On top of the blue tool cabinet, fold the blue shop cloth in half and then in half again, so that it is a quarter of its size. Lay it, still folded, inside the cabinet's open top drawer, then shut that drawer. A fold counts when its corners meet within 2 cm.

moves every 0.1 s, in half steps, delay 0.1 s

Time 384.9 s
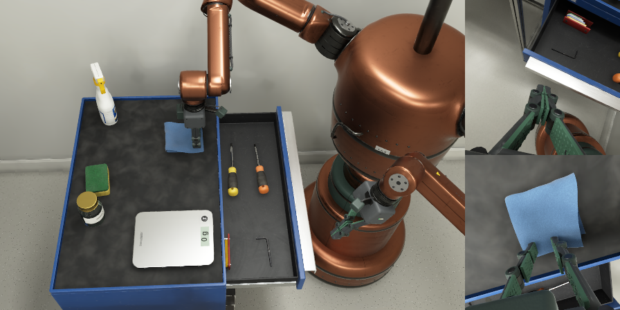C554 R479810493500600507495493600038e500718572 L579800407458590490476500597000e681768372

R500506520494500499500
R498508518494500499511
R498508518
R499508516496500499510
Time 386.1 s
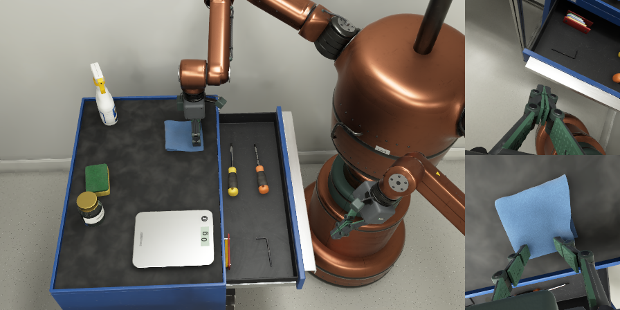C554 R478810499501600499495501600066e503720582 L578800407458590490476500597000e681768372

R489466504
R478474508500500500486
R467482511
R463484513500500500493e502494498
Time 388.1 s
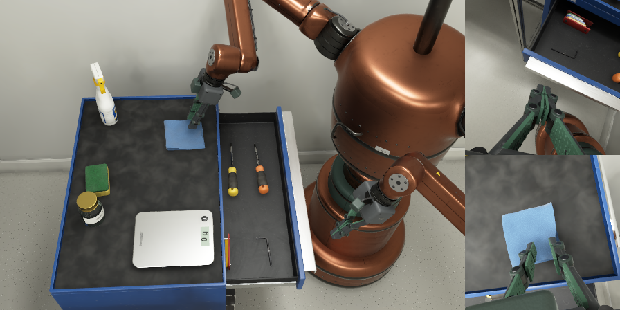C554 R476803507464593495485500599028e511724598 L579800407458590490477500597000e681768372

R516526503
R512524502
R506522501
R504520501
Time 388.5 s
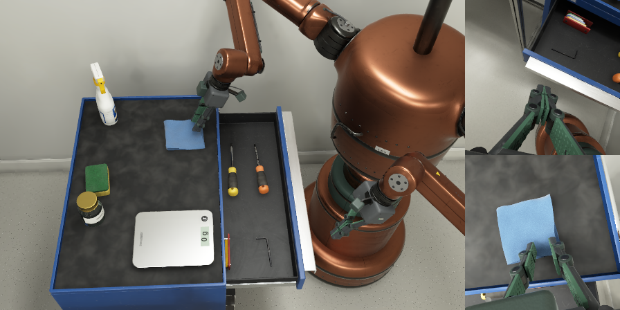C554 R479807508462592494484500599027e511725598 L578800407458590490476500597000e681768372

hold
hold
R500504500
hold
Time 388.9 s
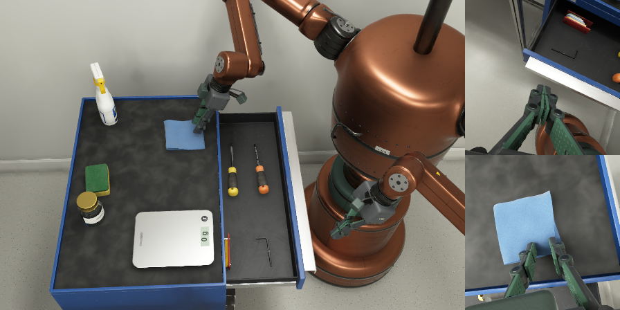C554 R479809508462592494484500599027e510725598 L579800407458590490477500597000e681768372

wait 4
R500504500500500500495
R500504498
R501504496500500500490
R501504496
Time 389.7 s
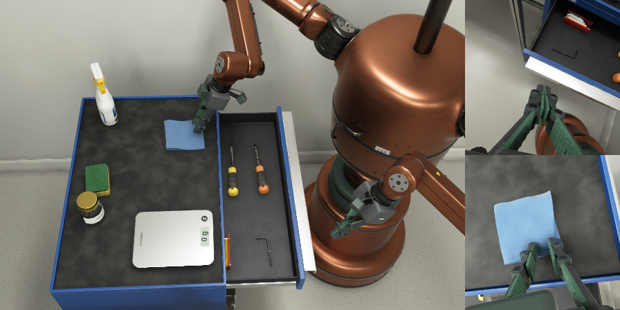C554 R479809507462592494484500599021e510725598 L579800407458590490476500597000e681768372

R501504496500502498494
R501504494
R501504494500500500493
R502504492500500500494
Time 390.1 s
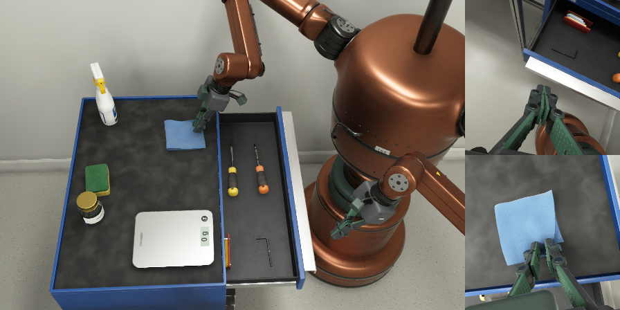C554 R480809506463593494485500599011e510725597 L579800407458590490476500597000e681768372

R502504492500500500495
R500502492
R502502492
R501502494
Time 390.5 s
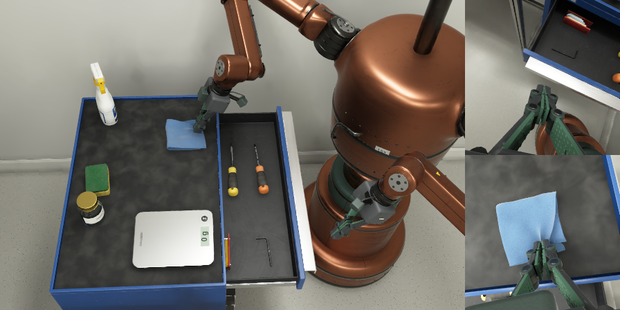C554 R480810505462592494485500599002e509724595 L578800407458590490476500597000e681768372

R501500496
R498492498
R496480497
R494470499
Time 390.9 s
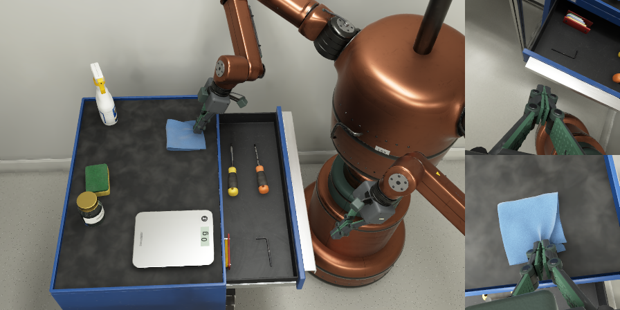C554 R480809504463593494485500599002e508724595 L578800407458590490477500597000e681768372

R494466499
R494466499
R494470499
R496480499
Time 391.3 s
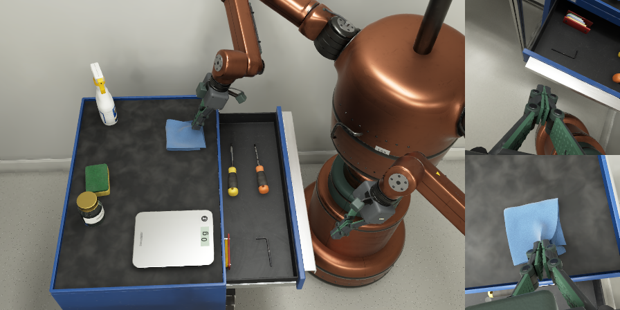C554 R479804504463593494485500599002e509724595 L578800407458590490476500597000e681768372

hold
hold
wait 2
R494492499
R486484499
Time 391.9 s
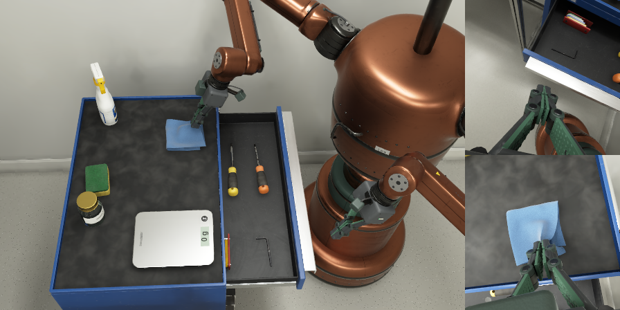C554 R478802504463593494485500599002e509723596 L578800407458590490476500597000e681768372

R480480498
R478482499
R476488499
R474492499
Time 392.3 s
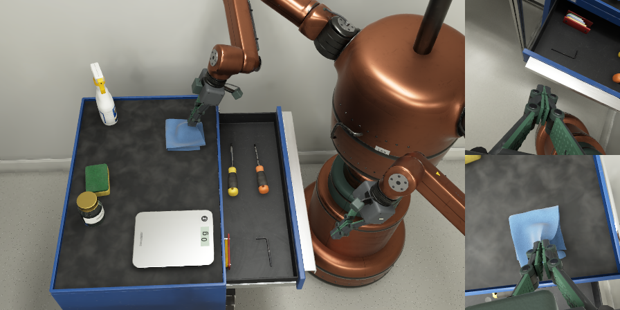C554 R475799504463593494485500599002e509723596 L578800407458590490476500597000e681768372

R474496499
R477498501
R485500501
hold
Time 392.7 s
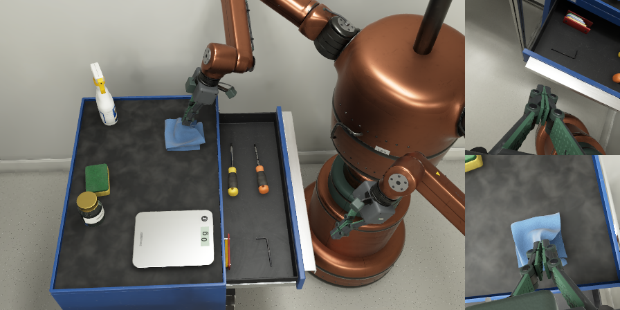C554 R471798503463593494485500599002e509723595 L578800407458590490476500597000e681768372

hold
hold
R515506499
R529512498
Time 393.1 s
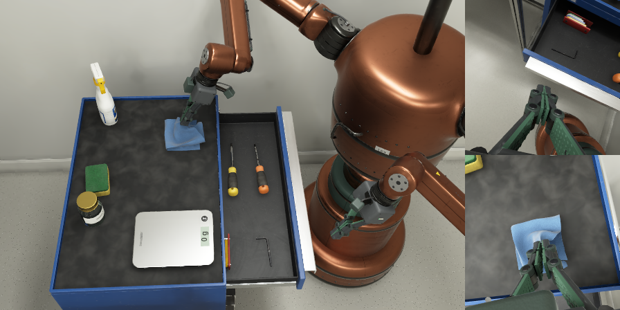C554 R470799503463593494485500599002e509723595 L578800407458590490476500597000e681768372

R540516496
R544518495
R538524496
R531530496
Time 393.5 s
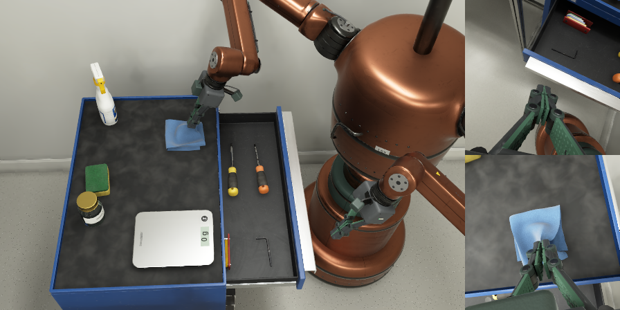C554 R476801503462592494485500599002e509723595 L578800407458590490476500597000e681768372

R521532498
R514530501e496496489
R506526501e497496493
R504520501500500500511
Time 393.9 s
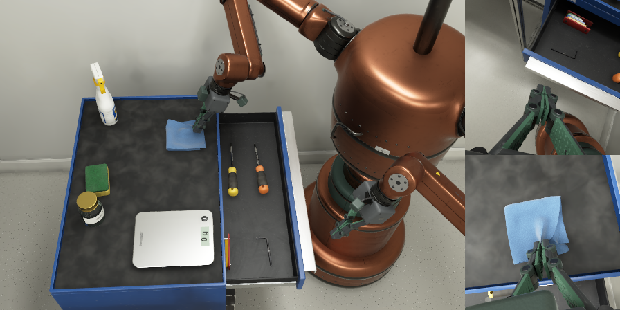C554 R480807503462593494485500599002e508723593 L578800407458590490476500597000e681768372

R501514506504500499500
R500506512506500499516
R497500514
R499498514502500500508
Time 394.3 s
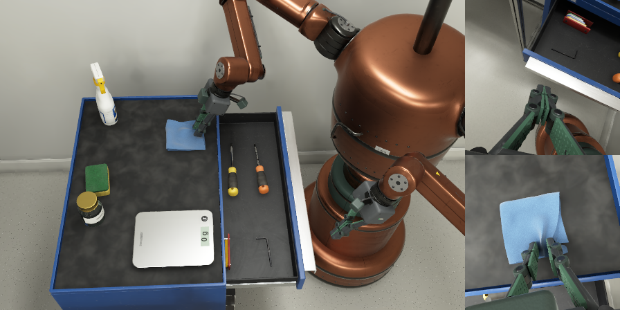C554 R480809504463593496485498599020e507723592 L578800407458590490476500597000e681768372

R500500512
R500500512500500500509
R498500510
R498498508
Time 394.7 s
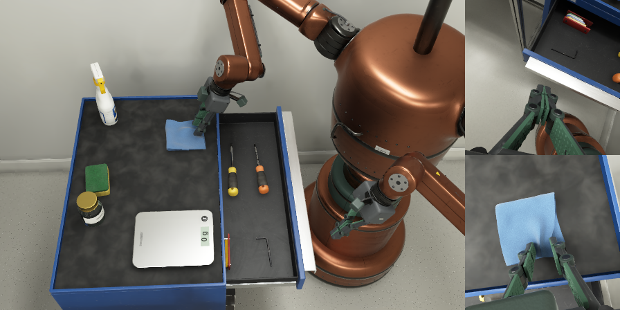C554 R480809506463593497485497599032e508723594 L578800407458590490477500597000e681768372

R499488506498500500500
R502476502496500499500
R502462500
R502458500
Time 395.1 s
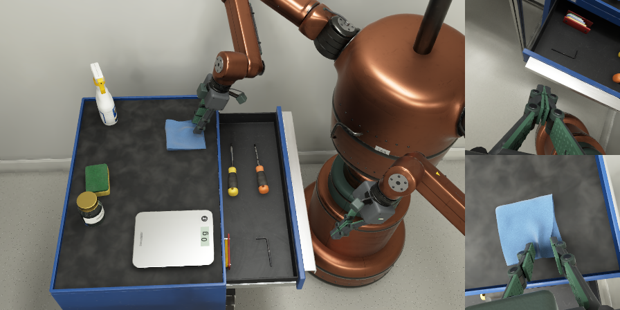C554 R479807507463593495485499599033e510724596 L578800407458590490477500597000e681768372

R500466500
hold
R500494500500500500500
hold
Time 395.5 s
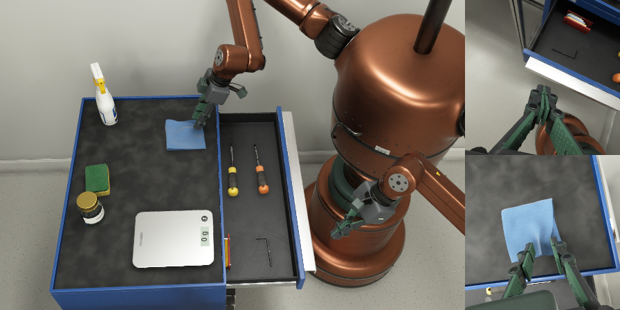C554 R480802507463593495485499599033e511724598 L578800407458590490476500597000e681768372

hold
R501502484503500486493
R505506464507502469483
R509510445510502453500
R512512435511502445484
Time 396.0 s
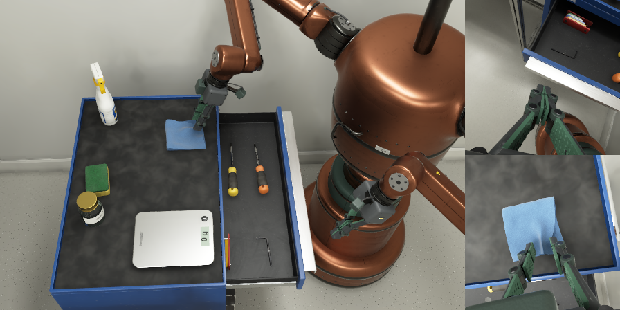C554 R480802505469595496485499599029e509722594 L579800407458590490476500597000e681768372

R512516443509500455500
R510524461505500468500
R506530481
R504530493
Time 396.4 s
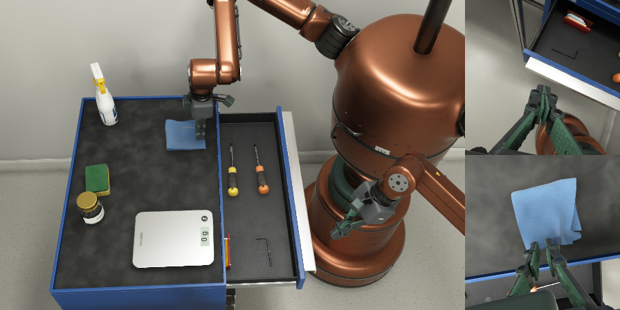C554 R481805495496600503485497599013e502718578 L578800407458590490476500597000e681768372

R500526498500500498500
R500520500
R500512500
hold
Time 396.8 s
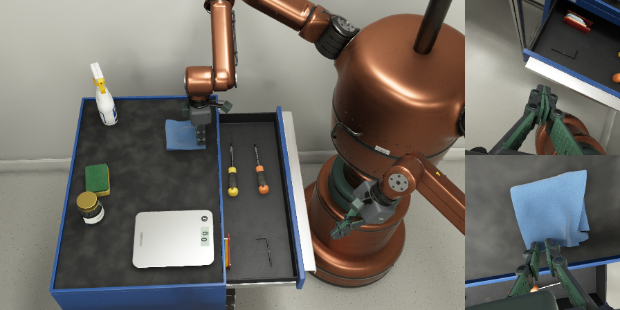C554 R482810494499600503485497599013e501719576 L578800407458590490476500597000e681768372

hold
hold
R501502506512500502511e496488473
R500500510522500503523
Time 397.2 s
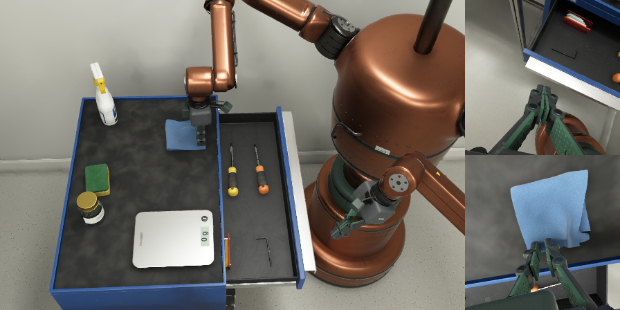C554 R482810494499600503485497599013e501719576 L579800407458590490476500597000e681768372

R500498512524500503500
R499500516516502501527
R498504518502500500500
R498506520492500498517
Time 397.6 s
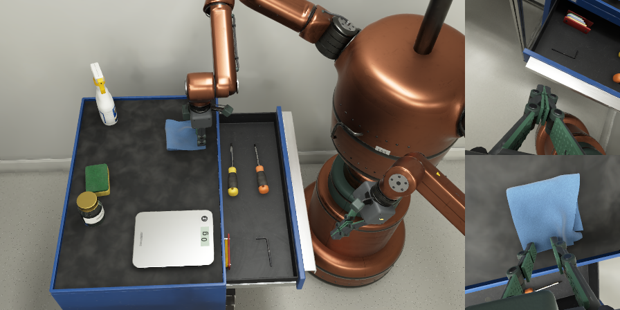C554 R482809495498599514485486598039e500716570 L579800407458590490476500597000e681768372

R498508518486500497500
R499508516486500497507
R499508516486500497500
R499508514490500500500
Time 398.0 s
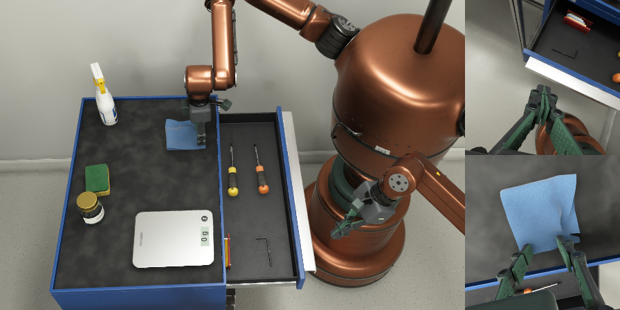C554 R481810498499600506485494599057e502718577 L579800407458590490477500597000e681768372

R500506510494502499497
hold
hold
hold
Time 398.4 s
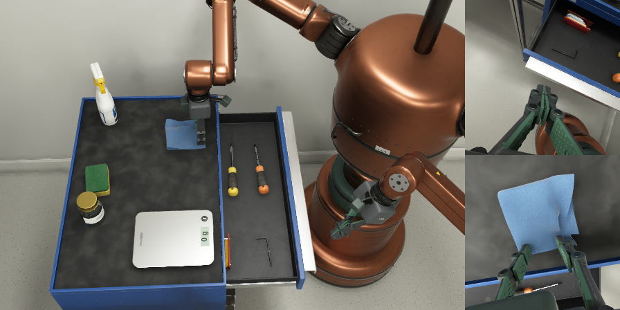C554 R481810499499600502485498599055e503719581 L579800407458590490476500597000e681768372

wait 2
R500502500514500501500
R500498498526500503495
R502496492532500505500
R502496488532500505490
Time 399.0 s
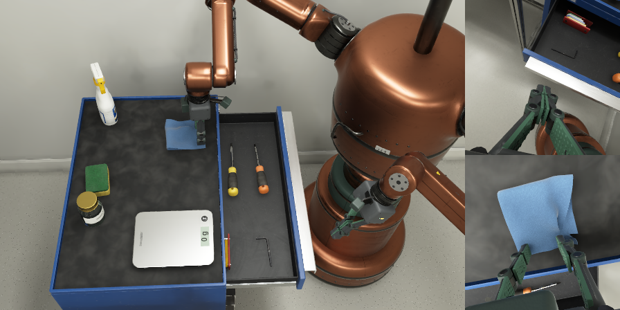C554 R481809499499600507485492599056e502718578 L579800407458590490476500597000e681768372

R503498486524500503490
R503502486516500501477
R503504484
R503506484
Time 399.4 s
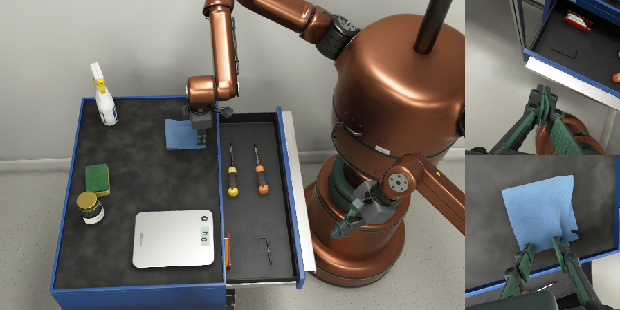C554 R481809496496598522485478596038e499716566 L578800407458590490476500597000e681768372

R502506488
R501504494502500500500
hold
hold
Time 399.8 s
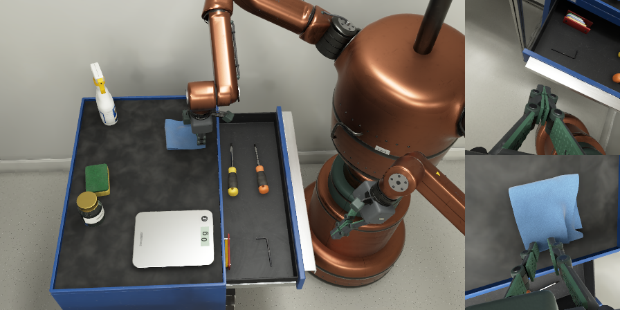C554 R482809494496597523485477596023e498716563 L578800407458590490476500597000e681768372

hold
R500494502494502507506
R500486502488502516513
R499482504485502521500
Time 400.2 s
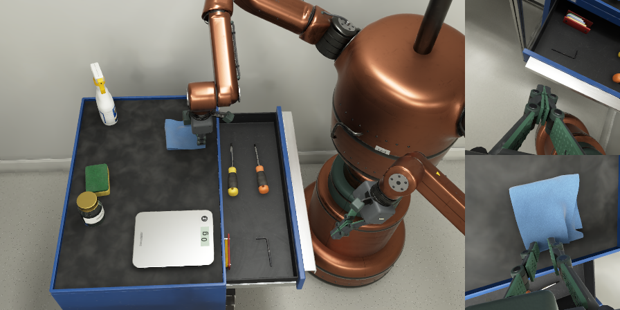C554 R482809494495597523486477596024e498716563 L578800407458590490476500597000e681768372

R501482506483502525521
R502486509483504525500
R504492511481504525527
R505496517481504523500
